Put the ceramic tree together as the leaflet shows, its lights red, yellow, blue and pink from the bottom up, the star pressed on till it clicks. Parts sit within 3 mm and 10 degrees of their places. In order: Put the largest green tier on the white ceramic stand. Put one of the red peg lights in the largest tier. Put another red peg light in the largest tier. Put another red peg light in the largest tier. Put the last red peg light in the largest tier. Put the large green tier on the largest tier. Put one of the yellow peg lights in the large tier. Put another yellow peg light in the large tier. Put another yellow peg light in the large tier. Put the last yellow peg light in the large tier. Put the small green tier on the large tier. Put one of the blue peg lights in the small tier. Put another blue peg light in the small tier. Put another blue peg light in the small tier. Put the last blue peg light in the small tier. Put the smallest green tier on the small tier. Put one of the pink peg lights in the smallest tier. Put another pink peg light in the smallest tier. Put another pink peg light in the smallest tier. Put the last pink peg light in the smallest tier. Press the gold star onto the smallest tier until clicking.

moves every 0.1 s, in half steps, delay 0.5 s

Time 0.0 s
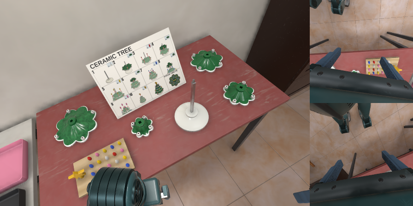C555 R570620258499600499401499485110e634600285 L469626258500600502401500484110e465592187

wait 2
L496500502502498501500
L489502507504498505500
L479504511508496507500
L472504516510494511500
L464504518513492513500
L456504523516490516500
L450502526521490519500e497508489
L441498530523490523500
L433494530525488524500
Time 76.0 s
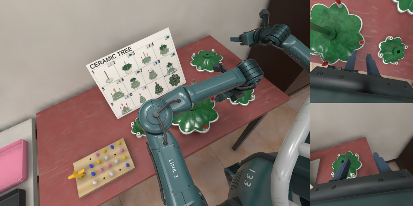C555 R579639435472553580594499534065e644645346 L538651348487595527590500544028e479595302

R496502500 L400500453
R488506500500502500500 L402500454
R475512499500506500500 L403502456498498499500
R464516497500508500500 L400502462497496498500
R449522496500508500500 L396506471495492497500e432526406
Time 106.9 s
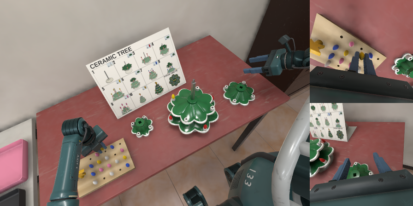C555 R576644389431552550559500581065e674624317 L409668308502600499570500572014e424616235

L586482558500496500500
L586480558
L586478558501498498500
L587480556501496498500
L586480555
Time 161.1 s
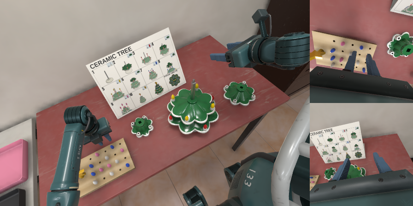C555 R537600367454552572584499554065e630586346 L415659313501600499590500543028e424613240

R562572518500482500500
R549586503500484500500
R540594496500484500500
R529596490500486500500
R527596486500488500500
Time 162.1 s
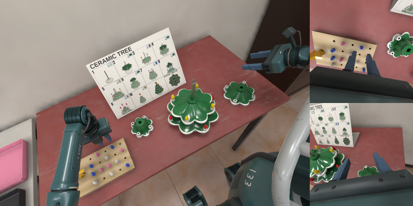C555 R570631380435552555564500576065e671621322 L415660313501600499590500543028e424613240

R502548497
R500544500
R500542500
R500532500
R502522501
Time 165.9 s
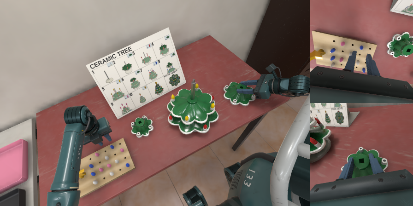C555 R571668378431553549558499582042e674626317 L415660313501600499590500543028e424613240

R487496522500508500500
R484498528500508500500
R481498533500508500500e478488538
R480498534500510500500e475488539
R480498534500510500500e475488539 Le501496498
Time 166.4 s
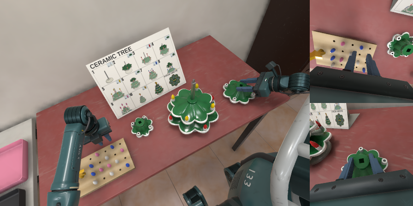C555 R570666380431553550558499581042e674625318 L415660313501600499590500543028e424613240

R481500533500510500500
R480494534502510501500
R482498531500510500500
R484498528500508500500
R487498522500506500500
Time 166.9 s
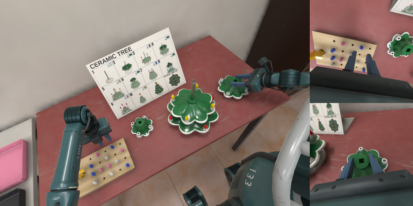C555 R566666388436553555565499576042e669623327 L415660313501600499590500543028e424612240

R490498517
R493498512500504500500
R496496507
hold
hold
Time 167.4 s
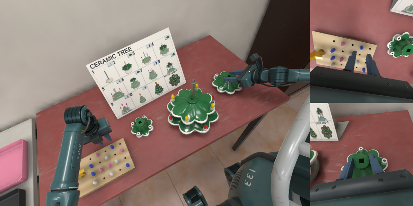C555 R561665396440553560571499571042e662622335 L415660313501600499590500543028e424612239

hold
R500496500
R500490500
R500482500
R500476500
R500472500
R500470500502500501500
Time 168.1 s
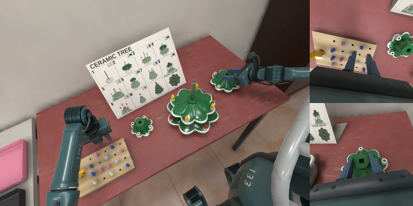C555 R560665399442554561572499569042e660622338 L415660313501600499590500543028e424612239

R499468497
R499466497502502501500
R499458497500504500500e498484499
R499452495500504500500e498480499
R498440492500504500500
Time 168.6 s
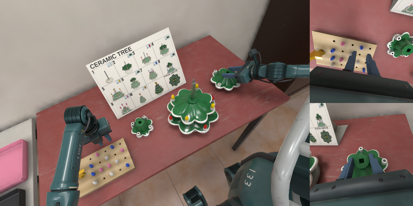C555 R560661399442554561572499569042e660621337 L415660313501600499590500543028e424613239

R498434492500506500500
R498426492502506501500
R496424491502506501500
R496420491500508500500
R496420491500508500500
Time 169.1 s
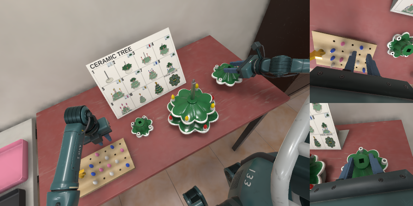C555 R559651398443553563574499568042e660618337 L415660313501600499590500543028e424613239

R496420491502506501500
R497420489502506501500e486464504
R497420489500508500500
R494420490500508500500
R489424487500508500500
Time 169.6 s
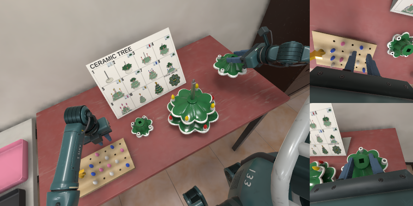C555 R559633396447553566577499563042e659613337 L415659313501600499590500543028e424613240

R485424482502508501500
R476430474502508501500
R466440468502508501500
R454454459500508500500e451444508
R449464453500508500500e446444505
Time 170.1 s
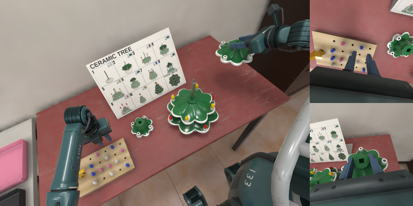C555 R558612393451554569581499558042e655604339 L415660313501600499590500543028e424613240

R444480449502508501500e443450506
R443492450502508501500e440456507
R440500448500506500500e437456505
R440504448500506500500
R442506449500506500500
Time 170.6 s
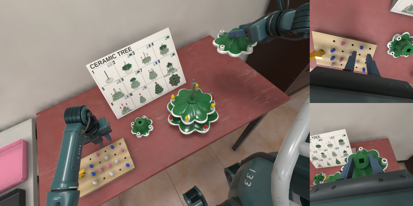C555 R551596385456553573585499552042e645593342 L415660314501600499590500543028e424613240

R442506452500506500500
R442506449
R443506450500504500500
R447506452502506501500e430468484
R452506460502506501500e437472481
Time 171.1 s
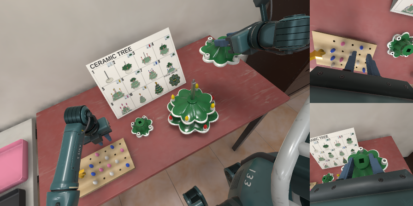C555 R536594372462553576589499546042e629580343 L415660313501600499590500543028e424613240

R459506464500504500500e445480484
R464504470e453486486
R472502477500502500500
R479500481
R485500486
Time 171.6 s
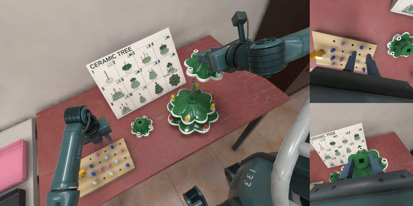C555 R521596359465553577591499541042e610572341 L415660313501600499590500543028e424613240

R491500492
R497500498499502502500
hold
hold
hold
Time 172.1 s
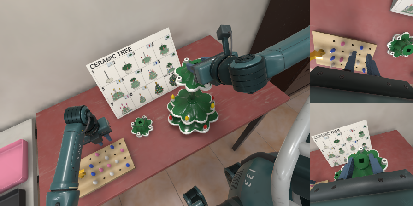C555 R512597352468553578592499539042e598568338 L415660313501600499590500543028e424612240

R500504500
R502508501
R502512501
R500514500
R500518500
R501518498
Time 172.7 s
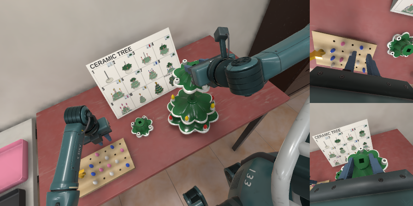C555 R511597351468553578593500538042e597568337 L415660313501600499590500543028e424612239

R501514498
R500512500
hold
hold
hold
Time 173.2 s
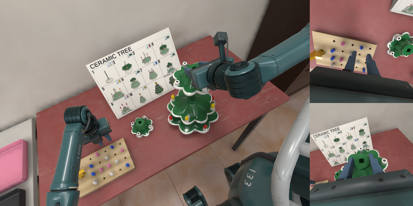C555 R511601351468553578593499538042e596569338 L415660313501600499590500543028e424612239

R501502498
R500504500
R500508500
R500508500
R501508498
R499506497
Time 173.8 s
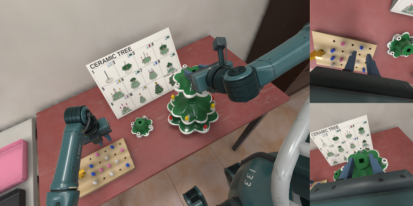C555 R511604351468553578593500538042e596570339 L415660313501600499590500543028e424612239

hold
R500500500
hold
hold
hold
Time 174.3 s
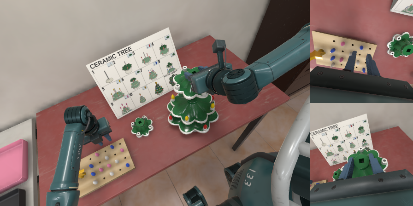C555 R511606351468553578593500538042e595571339 L415660313501600499590500543028e424612239

R500506500
R500514500
R501524498
R501532498
R501536498
R500536500
R500534500e492506502
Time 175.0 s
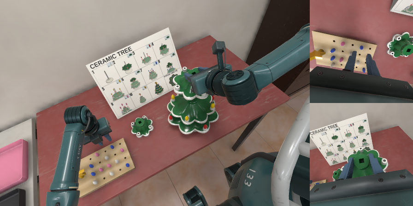C555 R511607351468553578593500538042e595571340 L415660313501600499590500543028e424612239

R500536500
R501534498
R501536498
R500536500
R500534500
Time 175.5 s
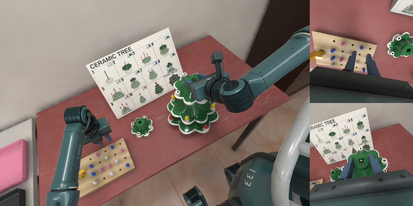C555 R511615351468553578593500538042e593574342 L415660313501600499590500543028e424612239

R500526500
R501520498
R501510498
R500506500
R500506500
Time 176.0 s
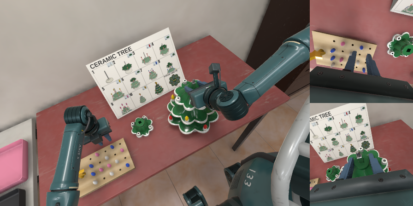C555 R511625351468553578593500538042e591577343 L415660313501600499590500543028e424613239

R500508500
hold
R500506500500500500500
hold
hold
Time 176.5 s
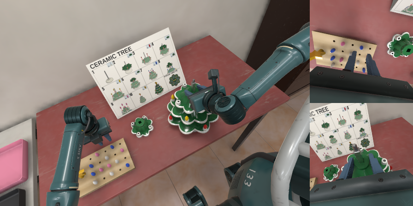C555 R511630351468553578593499538042e589579344 L415660313501600499590500543028e424613239

R500506500498500499514
hold
hold
R500506500500500500500
hold
R500504500
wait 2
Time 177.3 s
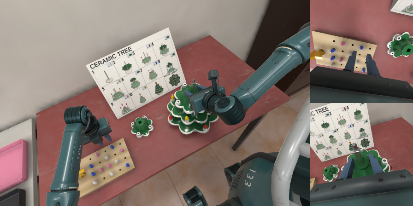C555 R511630351468553579593499538042e589579344 L415660313501600499590500543028e424613240

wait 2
R503496495
R504490489
R508480482
R511472474
R514468469e508474482
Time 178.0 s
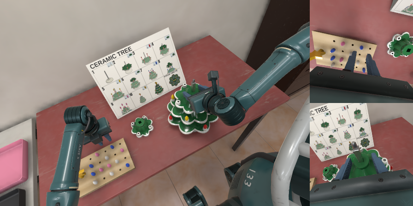C555 R511631351468553579593499538056e588579345 L415660313501600499590500543028e424613239

R515468471
R520466482500496500500
R527462497502492501500
R538458518503486502500
R547454535505482503500
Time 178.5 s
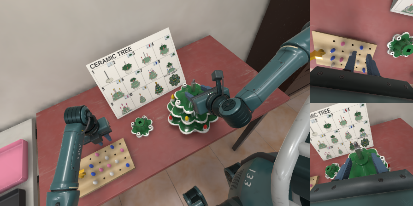C555 R513626347468553579593499538056e589577343 L415660313501600499590500543028e424613239

R556452547507476504500
R561454555508470507500e656550511 L500502500
R560466559507466509500e658572503 L500508500
R554480558507464509500e646588493 L500516500
R551488556507464509500e631594482 L500530500
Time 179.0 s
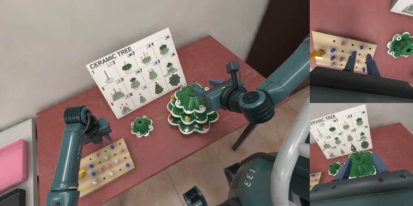C555 R520616346462551577589500545056e600573342 L415660313501600499590500543028e424613240

R551490551507464509500 L503540499
R551490551508464510500 L503540499500498500500
R551492551508464510500 L500536500
R553492552507464509500 L500532500
R553490552506464510500 L500532500
